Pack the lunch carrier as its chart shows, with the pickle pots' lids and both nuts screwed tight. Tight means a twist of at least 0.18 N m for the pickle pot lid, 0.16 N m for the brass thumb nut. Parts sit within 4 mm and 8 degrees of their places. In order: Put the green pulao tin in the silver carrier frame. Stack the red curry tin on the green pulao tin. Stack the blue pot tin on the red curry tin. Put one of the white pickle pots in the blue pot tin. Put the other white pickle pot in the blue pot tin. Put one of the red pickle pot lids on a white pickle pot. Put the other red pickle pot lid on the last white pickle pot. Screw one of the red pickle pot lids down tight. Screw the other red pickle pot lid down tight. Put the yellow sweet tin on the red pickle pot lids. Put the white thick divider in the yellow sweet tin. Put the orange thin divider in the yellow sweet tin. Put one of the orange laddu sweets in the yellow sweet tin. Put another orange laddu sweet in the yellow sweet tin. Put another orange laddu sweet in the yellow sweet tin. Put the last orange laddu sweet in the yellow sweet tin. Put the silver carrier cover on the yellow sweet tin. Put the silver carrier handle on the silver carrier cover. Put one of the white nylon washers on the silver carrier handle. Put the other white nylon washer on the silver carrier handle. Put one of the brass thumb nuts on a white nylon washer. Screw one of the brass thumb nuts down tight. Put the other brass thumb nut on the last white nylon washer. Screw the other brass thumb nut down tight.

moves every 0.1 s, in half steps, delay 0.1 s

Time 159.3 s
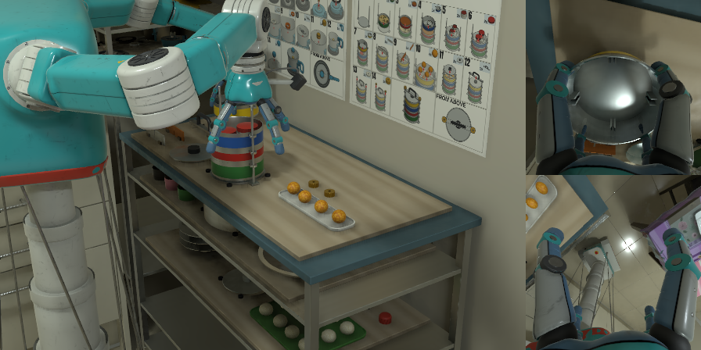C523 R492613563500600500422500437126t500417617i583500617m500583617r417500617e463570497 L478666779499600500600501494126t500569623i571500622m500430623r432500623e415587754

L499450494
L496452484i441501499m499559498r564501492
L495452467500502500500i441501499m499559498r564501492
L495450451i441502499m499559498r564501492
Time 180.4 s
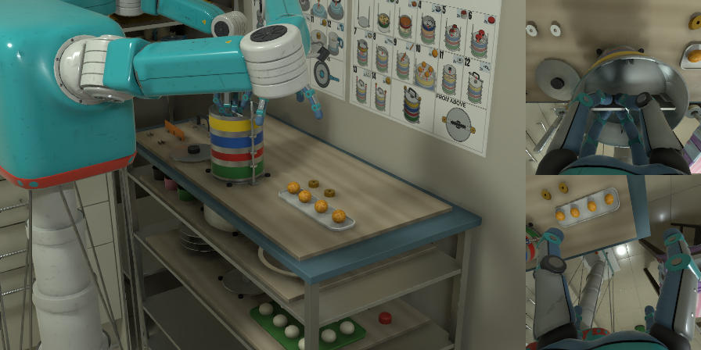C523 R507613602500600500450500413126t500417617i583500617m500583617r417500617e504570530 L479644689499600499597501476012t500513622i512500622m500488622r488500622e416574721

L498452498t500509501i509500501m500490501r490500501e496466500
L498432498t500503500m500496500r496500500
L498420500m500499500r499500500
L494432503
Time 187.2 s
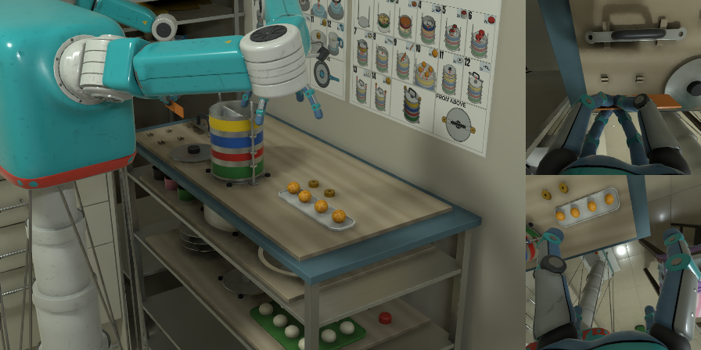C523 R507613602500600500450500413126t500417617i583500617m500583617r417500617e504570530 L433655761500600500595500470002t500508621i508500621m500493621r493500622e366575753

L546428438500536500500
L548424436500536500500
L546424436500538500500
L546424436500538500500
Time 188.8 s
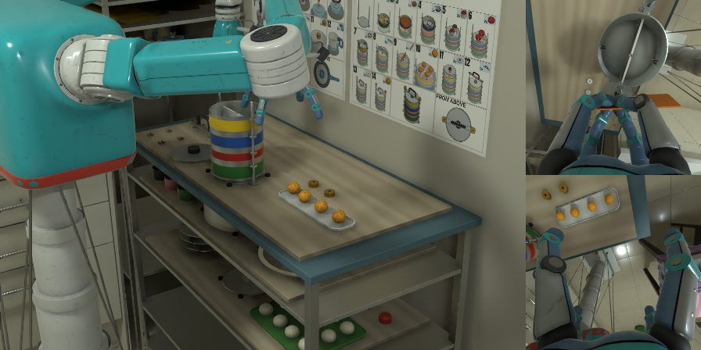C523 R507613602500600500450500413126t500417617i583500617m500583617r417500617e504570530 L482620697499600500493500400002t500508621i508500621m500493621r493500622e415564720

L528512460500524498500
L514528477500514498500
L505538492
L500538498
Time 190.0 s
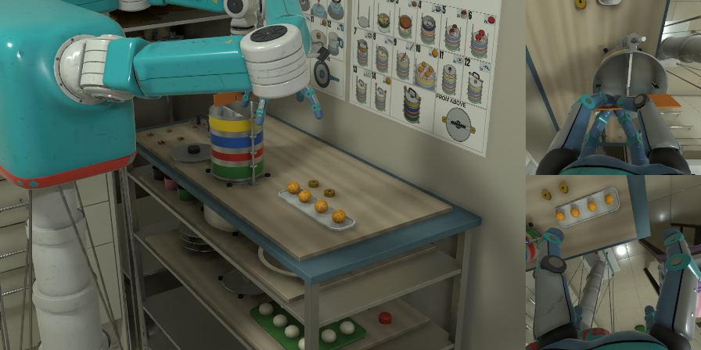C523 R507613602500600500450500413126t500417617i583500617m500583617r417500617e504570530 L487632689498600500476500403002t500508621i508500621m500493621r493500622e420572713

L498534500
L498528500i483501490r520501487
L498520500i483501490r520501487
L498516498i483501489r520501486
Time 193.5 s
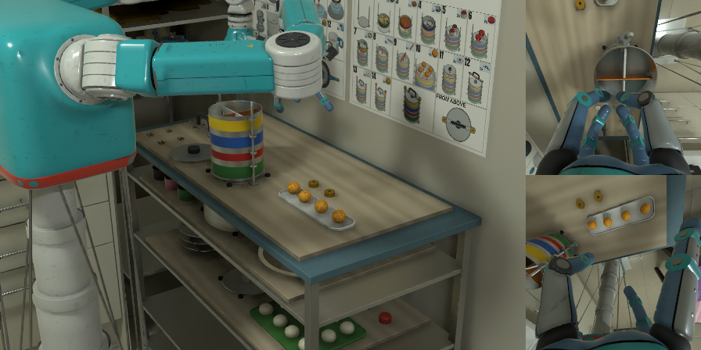C523 R512618635491599505450500413055t500460623i597500608m500529624r404500609e512580561 L484619691499600500474500403017t500515623i515500623m500485623r485500623e417564718

R512512587504500504500t500512500 L432478536
R510514567504500502500t500504499m500494498 L418486545e431478572
R504526539504500502500t500514495i498500502m500478491r502500501 L413488548
R501544516t500503499i499500500m500496499r500500499 L411488546500500500500
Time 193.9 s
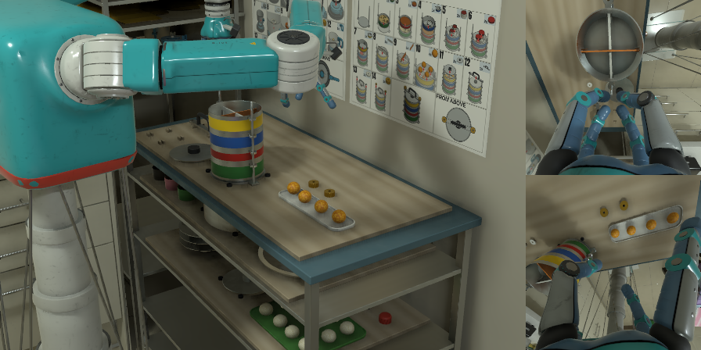C523 R514623651487599507450500413037t500472622i596500609m500522622r404500609e512583575 L467616701500600500474500403017t500515623i515500623m500485623r485500623e402560733

R500564504t500514495i498500502m500484493r501500501 L413490546
R498582498t500498502i501500499m500511504r498500499 L411490550
R496590498t500498502i503500497 L411490550
R496592498i503500497 L411490548
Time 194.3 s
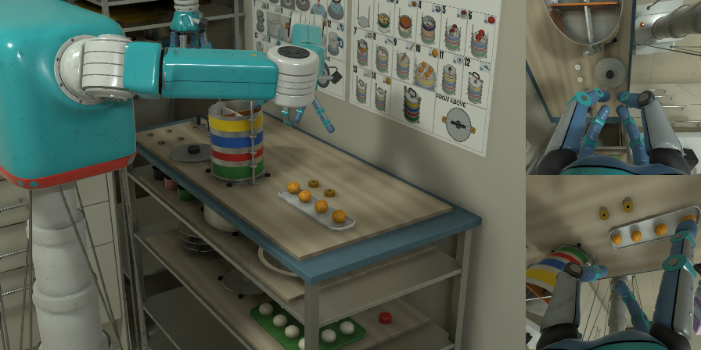C523 R514640651487599507450500413028t500477622i594500610m500519621r404500609e511591575 L448614711500600500474500403017t500515623i516500623m500485623r485500623e383558745

R498592498m500506502 L411488548
R498588498i503500497r499500499 L411488548
R498572498i502500498 L411488550e400490517
R498550496 L411488550e401490509
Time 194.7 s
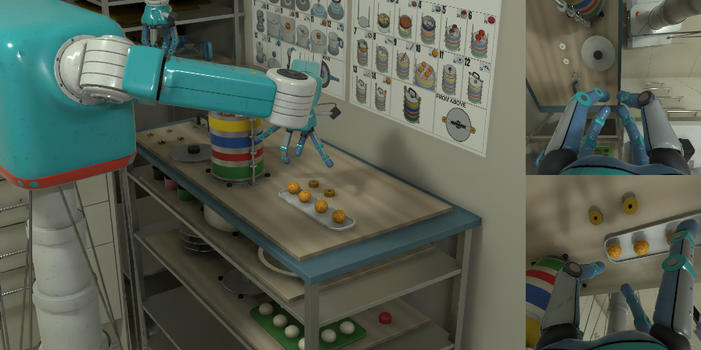C523 R514659651487599507450500413036t500475623i594500610m500525623r405500610e509601576 L429612723500600500474500403017t500515623i516500623m500485623r485500623e362557750

R498524498 L413490546e401494503
L420490541
L439490532
L458492524
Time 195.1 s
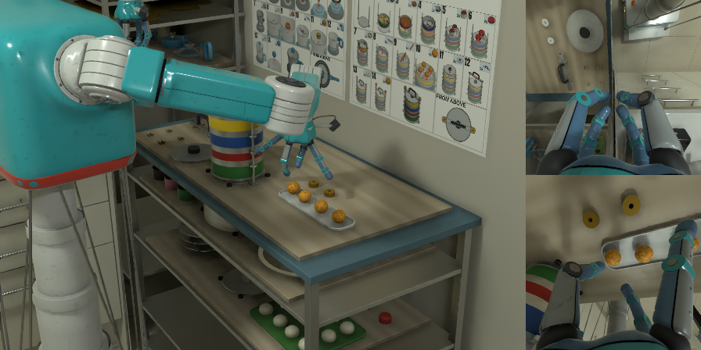C523 R514663651487599507450500413036t500475623i594500611m500525623r405500610e508603576 L412611732500600500474500403017t500515623i516500623m500485623r485500623e342556750

L477496512
Ri502500498
hold
hold
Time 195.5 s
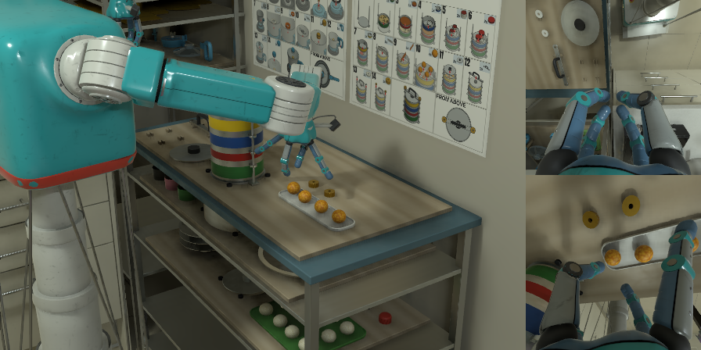C523 R514663651487599508450500413036t500475623i593500611m500525623r405500610e508602576 L409611734500600500474500403017t500515623i516500623m500485623r485500623e339556750

R500510504
R501526510i502500498
R501536508
R500536504
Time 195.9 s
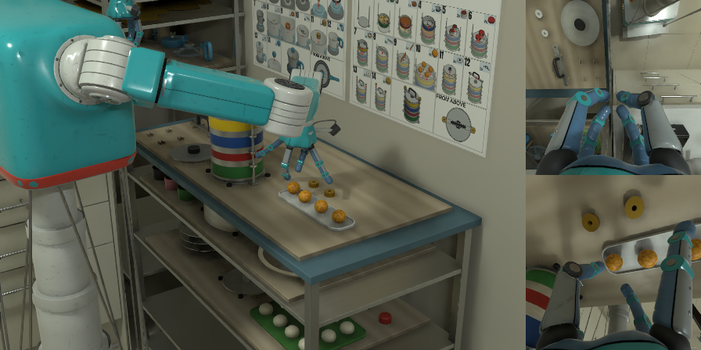C523 R515668653487599507450500413036t500475623i592500612m500525623r405500610e507605578 L410611734500600500474500403017t500515623i516500623m500485623r485500623e339556750

R500532500i502500498
R498526498i504500496
R498514498
hold
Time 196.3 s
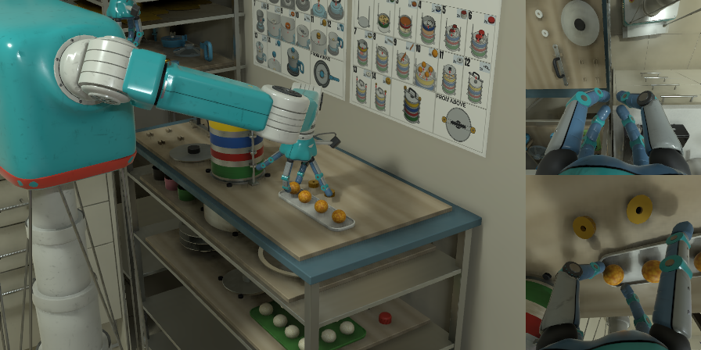C523 R515674653487599508450500414036t500475623i592500612m500525623r405500610e506608579 L410611734500600500474500403017t500515623i516500623m500485623r485500623e339556750

hold
Rt500504500m500496500
Rm500495500
Rt500504500m500495500
Rt500505500m500495500
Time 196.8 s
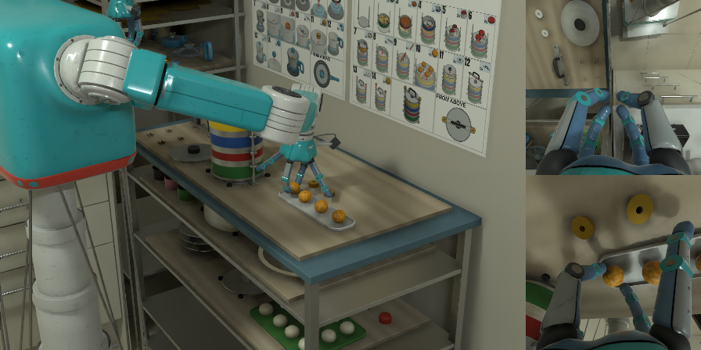C523 R515674653487599508450500414029t500478623i592500612m500521623r405500610e506608579 L410611734500600500474500403017t500515623i516500623m500485623r485500623e339556750

Rm500495500
Rt500501500m500497500
Rt500503498i503500497m500494497r500500499
Rt500505498i501500499m500492496r503500502
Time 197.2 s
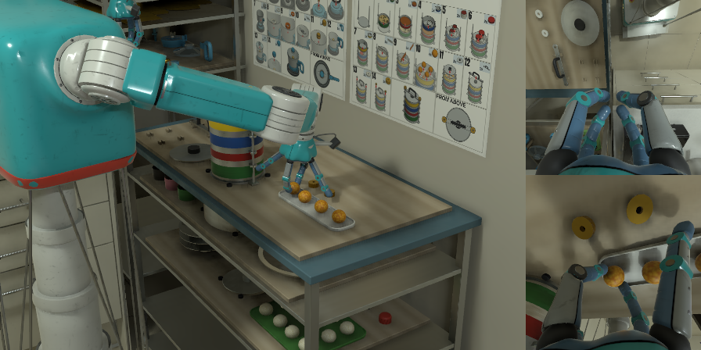C523 R515674653487599508450500414026t500480623i592500612m500519624r405500610e506608579 L410611734500600500474500403017t500515623i516500623m500485623r485500623e339556750

R498494500t500507497i499500501m500491496r504500504
R498478500i498500502r504500503
R500462500i498500501
R500456500t500506498i498500501r502500501
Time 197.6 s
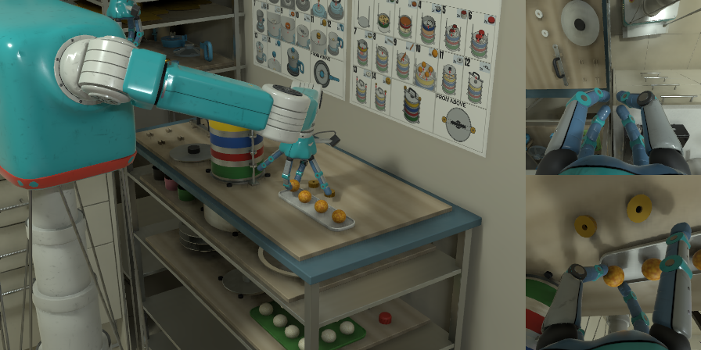C523 R515671653487599508450500414024t500481623i589500614m500519623r411500614e507606578 L410611734500600500474500403017t500515623i516500623m500485623r485500623e339556750

R498460500r504500503
R498476500i496500503r505500503
R500490500i495500503r505500503
Rr502500501
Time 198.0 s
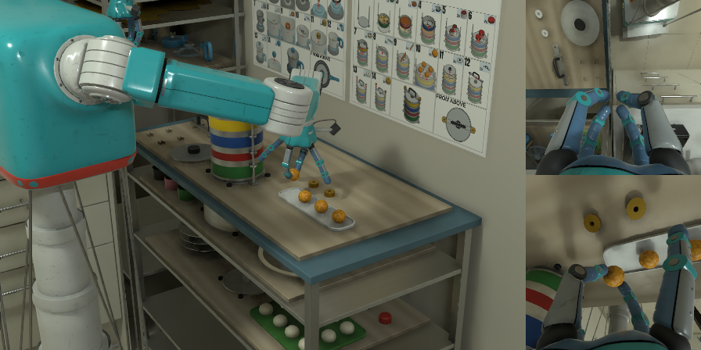C523 R515666653487599508450500413024t500481623i586500617m500519623r416500617e508604578 L410611734500600500474500403017t500515623i516500623m500485623r485500623e339556750

Ri498500501r503500501
R498492498i497500501r503500501
R498474498
R500448500
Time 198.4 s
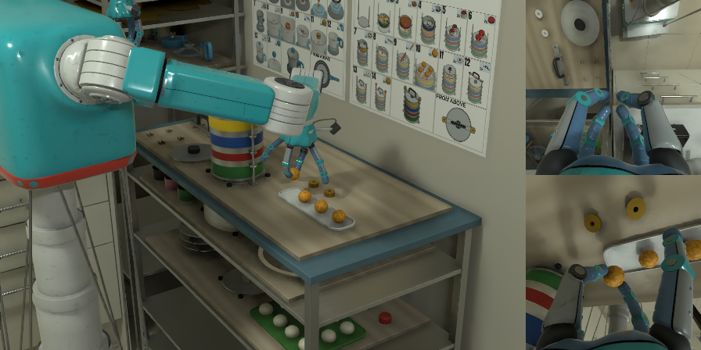C523 R515664653487599508450500413024t500481623i582500619m500519623r419500619e508603577 L410611734500600500474500403017t500515623i516500623m500485623r485500623e339556750

R500422500
R498402500
R498392500
R498388502
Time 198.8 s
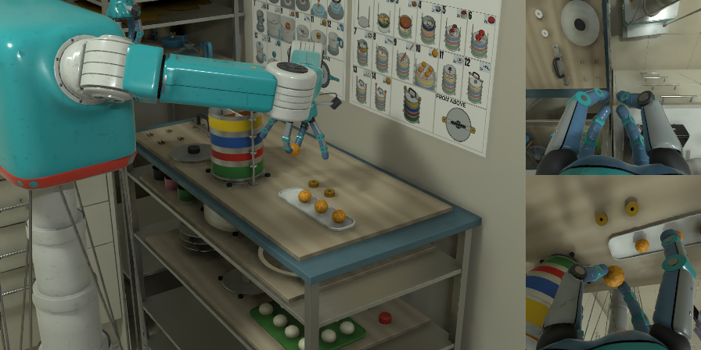C523 R515644653487599508450500413024t500481623i581500619m500519623r419500619e510593577 L410611734500600500474500403017t500515623i516500623m500485623r485500623e339556750

R500390502
R500396500
R498414502
R493436505
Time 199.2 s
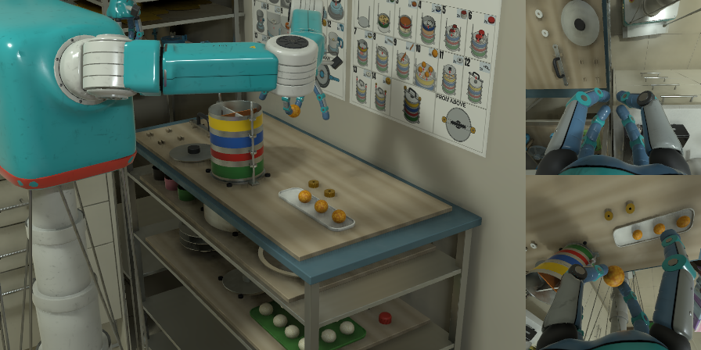C523 R515623653487599508450500413024t500481623i581500619m500519623r419500619e511582578 L410611734500600500474500403017t500515623i516500623m500485623r485500623e339556750

R482460522498494500500
R468482539498488500500
R452494560496484502500
R439496575496480502500
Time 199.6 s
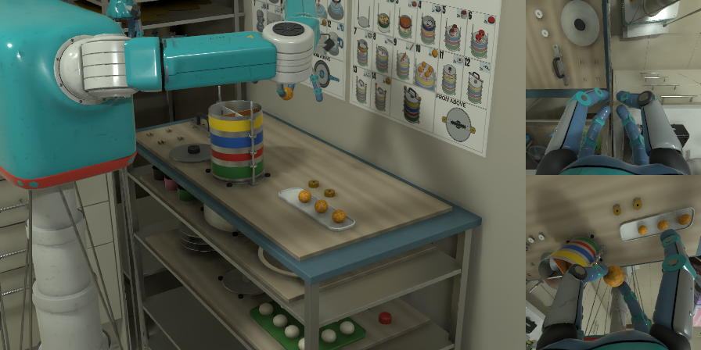C523 R508618662486599505457498410024t500481623i581500619m500519623r419500619e509580588 L410611734500600500474500403017t500515623i516500623m500485623r485500623e339556750

R432498580496476502500 L498496500
R434498580496476500500
R443496571498480500500
R453500556498486502500
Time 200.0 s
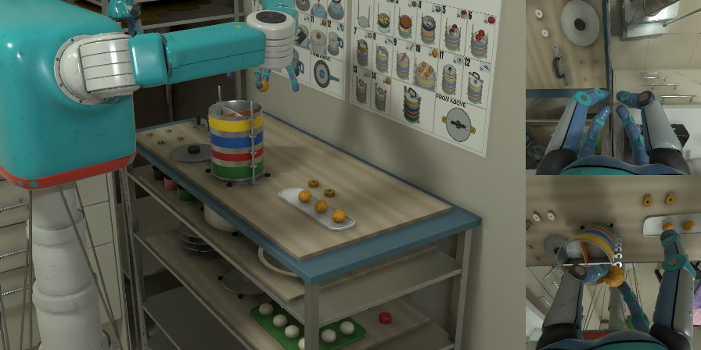C523 R494618679485599499474495404024t500481623i581500619m500519623r419500619e500578608 L410611734500600500474500403017t500515623i516500623m500485623r485500623e339556750

R471514533498492502500
R484532517500494500500
R493540505
R498538500
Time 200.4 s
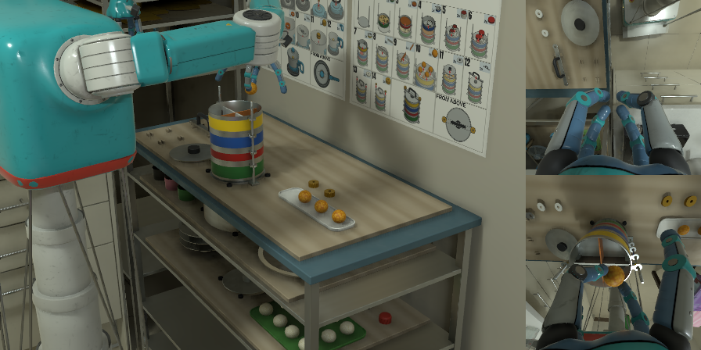C523 R490625684485599497478494403024t500481623i581500619m500519623r419500619e496581613 L410611734500600500474500403017t500515623i516500623m500485623r485500623e339556750

R498522498
hold
hold
hold
hold
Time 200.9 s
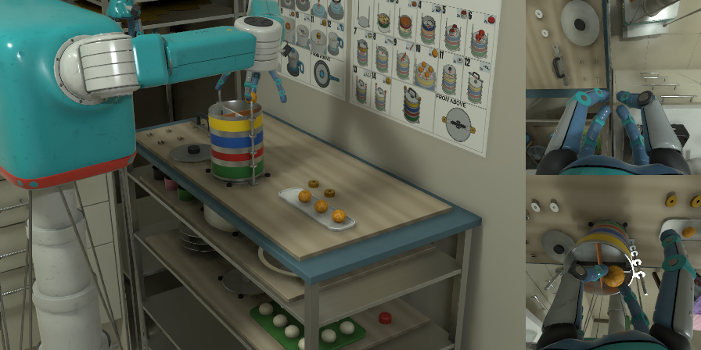C523 R490628684485599497478494403024t500481623i581500619m500519623r419500619e496583613 L410611734500600500474500403017t500515623i516500623m500485623r485500623e339556750

R498514500
R498532502
R496540502
R496538500
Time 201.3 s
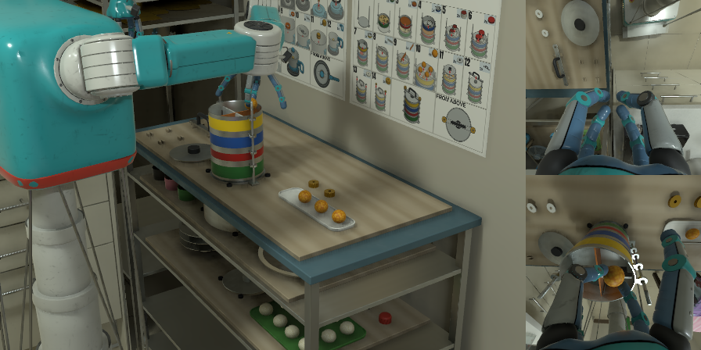C523 R490634684484599497478494403024t500481623i581500619m500519623r419500619e495586613 L410611734500600500474500403017t500515623i516500623m500485623r485500623e339556750

R498530500
R498522500
R498518498
R498516498
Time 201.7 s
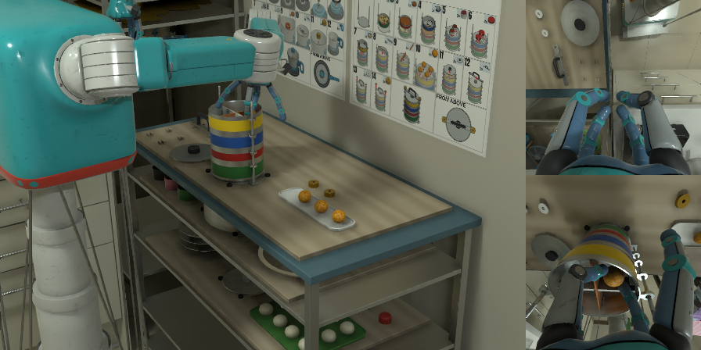C523 R490641684484599497478494403024t500481623i581500619m500519623r419500619e495589613 L410611734500600500474500403017t500515623i516500623m500485623r485500623e339556750

R498508498
Rm500494498r499500500
Ri501500500m500494498
Rt500506497
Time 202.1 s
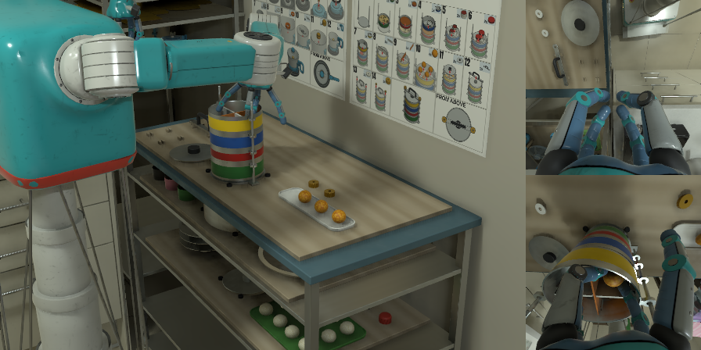C523 R490642684484599497478494403024t500481623i581500619m500518623r418500619e495590613 L410611734500600500474500403017t500515623i516500623m500485623r485500623e339556750

Rm500493497
Ri499500501
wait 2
Rt500503499m500497499
R498496500t500501500i501500499m500501500
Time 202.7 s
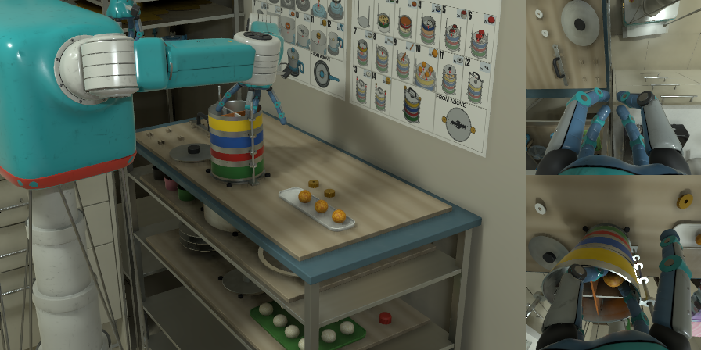C523 R490642684484599497478494403024t500481623i581500619m500518623r418500619e495590613 L410611734500600500474500403017t500515623i516500623m500485623r485500623e339556750

Rt500499500m500502500
R496496498t500497500m500503500
R496494498t500496500m500503500
R498490498m500503500
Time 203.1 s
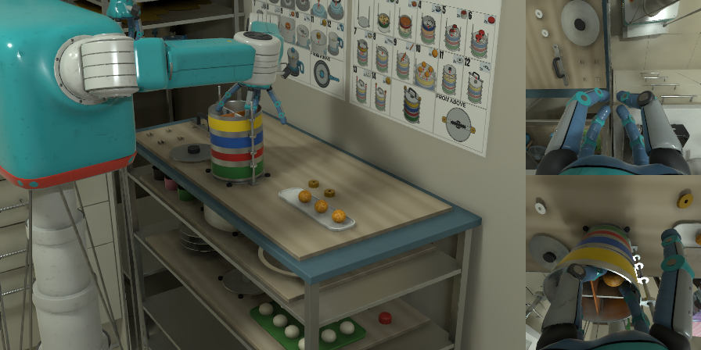C523 R490642684484599497478494403028t500478623i582500619m500520623r418500619e495590613 L410611734500600500474500403017t500515623i516500623m500485623r485500623e339556750

R498470500m500504500
R498448500t500500499i502500499m500503500r497500498
R500426500i508500495r492500495
R502416498t500501500i511500493r490500493
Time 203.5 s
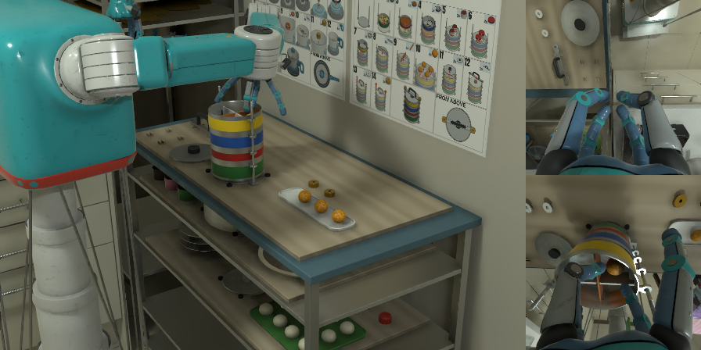C523 R490632684485599497478494403033t500477623i584500617m500523623r416500617e495584613 L410611734500600500474500403017t500515623i516500623m500485623r485500623e339556750

R503426494i510500493r491500493
R507446487502500500500t500500501i507500494r492500494
R519470468i504500497
R533486447502500500500r497500498
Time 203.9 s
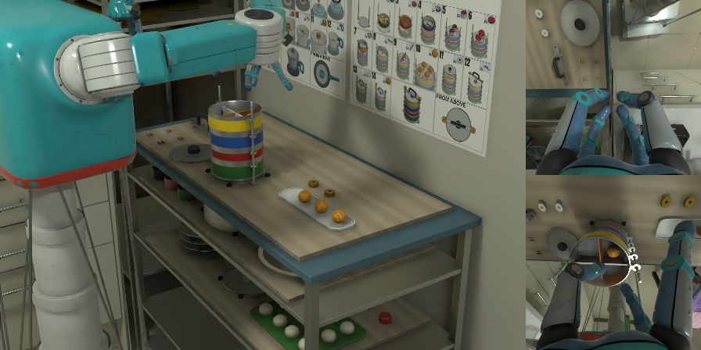C523 R492620681485599498478495403033t500477623i593500612m500524623r405500610e498578610 L409611734500600500474500403017t500515623i516500623m500485623r485500623e339556750

R547494428502500500500i502500498r498500499
R554494415504500498500i502500498
R557494411504500498500
R557496411504500500500e532510413
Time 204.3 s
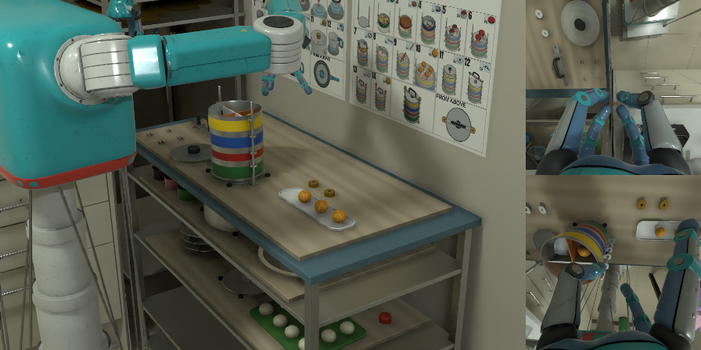C523 R504620664486599501478498402033t500477623i595500609m500524623r404500609e508579591 L410611734500600500474500403017t500515623i516500623m500485623r485500623e339556750

R554512417i501500499r499500499e524518418
R547536426502500500500e515528423
R535564443e509532443
R524584460e502542456
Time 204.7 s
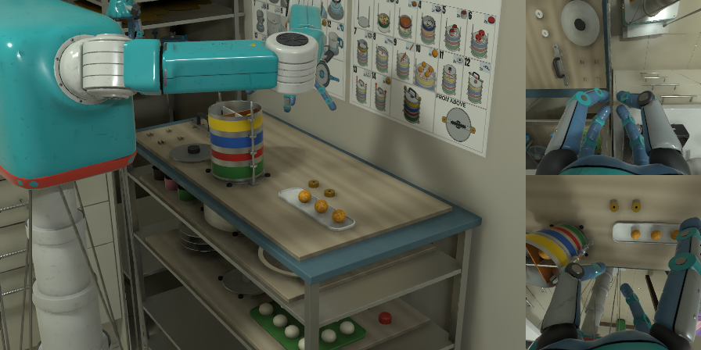C523 R515628648485599504478500402033t500477623i596500609m500524623r405500610e512585575 L410610734500600500474500403017t500515623i516500623m500485623r485500623e339556750

R517596469
R516598475
R514598475
R512590475
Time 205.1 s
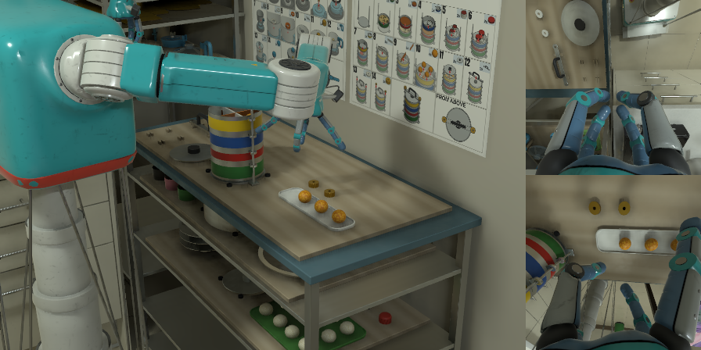C523 R519650642485599503478500403033t500477623i596500608m500524623r405500610e511596569 L410611734500600500474500403017t500515623i516500623m500485623r485500623e339556750

R510572481
R505548486500500498500
R501524492
hold
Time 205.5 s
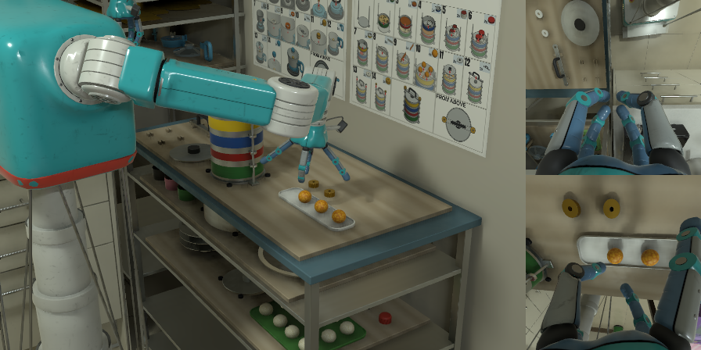C523 R520663639486599503478500403033t500477623i596500608m500524623r405500610e510601567 L410611734500600500474500403017t500515623i516500623m500485623r485500623e339556750

R500496500
hold
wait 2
R500510504
R501526508500498500500
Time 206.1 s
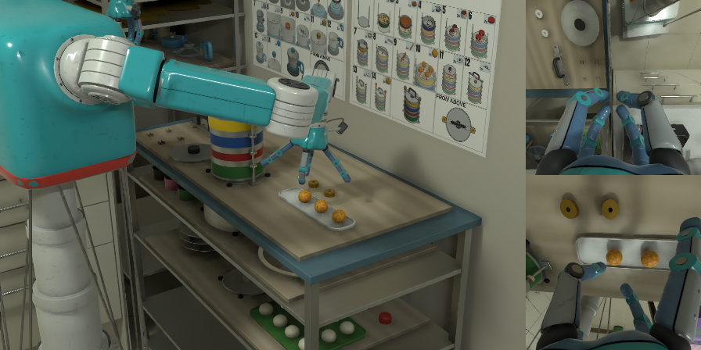C523 R521663640486599503478500403033t500477623i596500608m500524623r405500610e509602568 L410611734500600500474500403017t500515623i516500623m500485623r485500623e339556750

R501536506
R502536502
R500532500
R498526500
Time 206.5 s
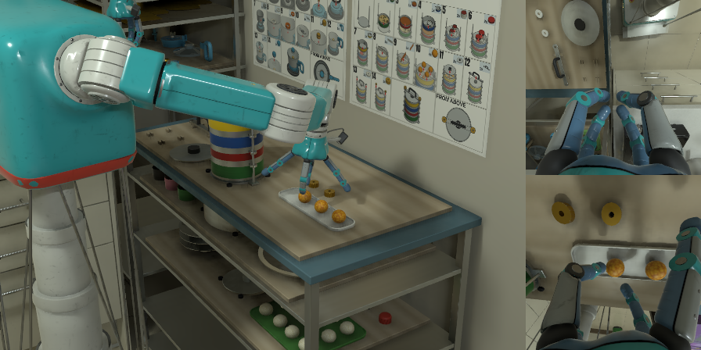C523 R521671641486599503478500402033t500477623i596500608m500524623r405500610e508606571 L410611734500600500474500403017t500515623i516500623m500485623r485500623e339556750

R498514500
hold
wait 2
Rt500506500m500495500
hold
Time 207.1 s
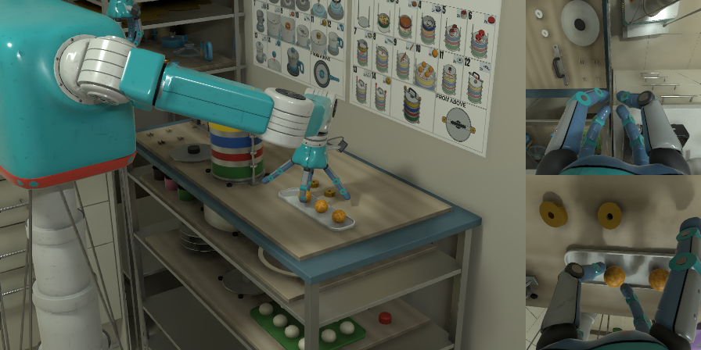C523 R521674641486599503478500402033t500477623i596500608m500524623r405500610e508607571 L410611734500600500474500403017t500515623i516500623m500485623r485500623e339556750

Rt500506500
Rt500504500m500495500
Rt500504498i499500501m500496498r499500499
Rt500506497i496500504m500492496r502500501
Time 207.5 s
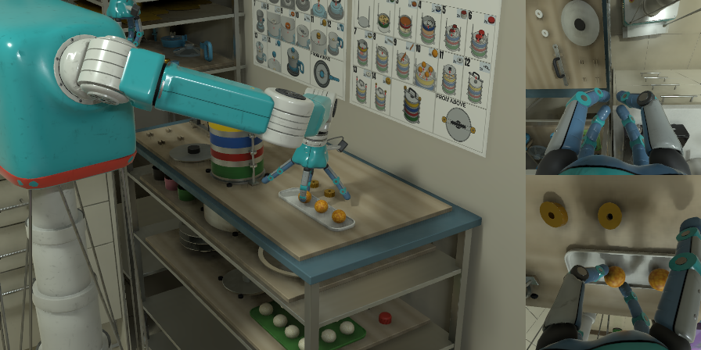C523 R521674641486599503478500402025t500482624i596500608m500520624r405500610e508607571 L410611734500600500474500403017t500515623i516500623m500485623r485500623e339556750

R498486498i495500504m500492496r504500503
R498470498t500507497i495500504m500490496r505500504
R500458500i495500504m500491497
R500458500i495500504r501500501
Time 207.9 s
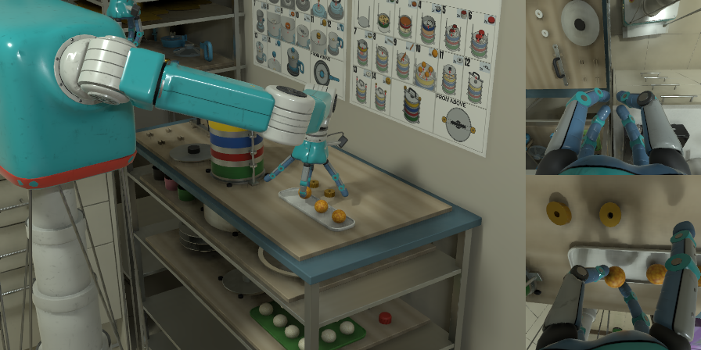C523 R521669641486599503478500402023t500483623i591500613m500520623r412500616e508604570 L410611734500600500474500403017t500515623i516500623m500485623r485500623e339556750

R498466500i494500504
hold
hold
Ri497500502
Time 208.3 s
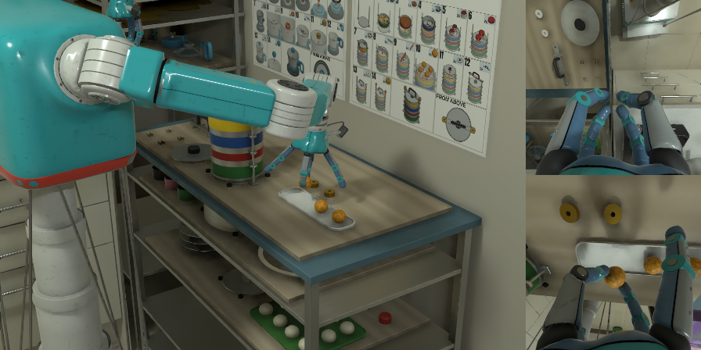C523 R521666641486599503478500402023t500483623i585500617m500520623r412500616e509602570 L410611734500600500474500403017t500515623i516500623m500485623r485500623e339556750

Ri496500502
R498486500
R498464502500498500500
R495440508498494496500
R489420515495488493500
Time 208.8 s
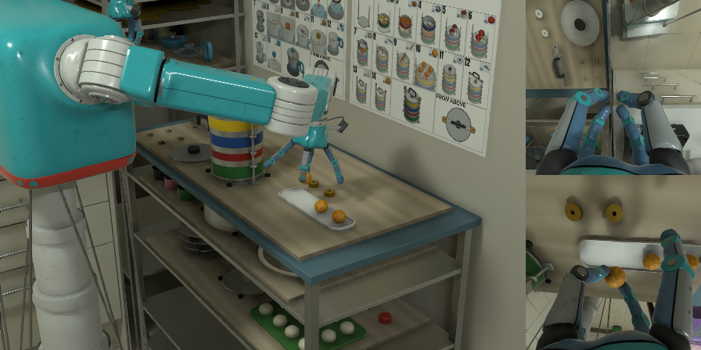C523 R521659642487599502481500402023t500483623i581500619m500520623r412500616e510599570 L410611734500600500474500403017t500515623i516500623m500485623r485500623e339556750

R486406521491484491500
R484400523489484489500
R484396523489482491500
R484394523489482491500
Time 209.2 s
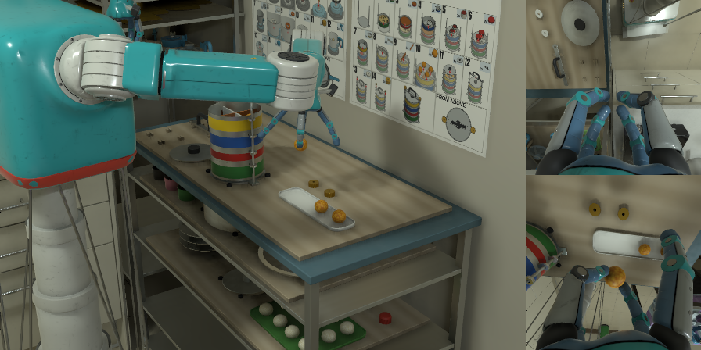C523 R518638646494600493493493400023t500483623i581500619m500520623r412500616e511588577 L410611734500600500474500403017t500515623i516500623m500485623r485500623e339556750

R481400526489480491500e494436548
R475408536490472495500e487426553 Le500500500
R463428549492460499500e480430564
R454454564494448503500e471454574
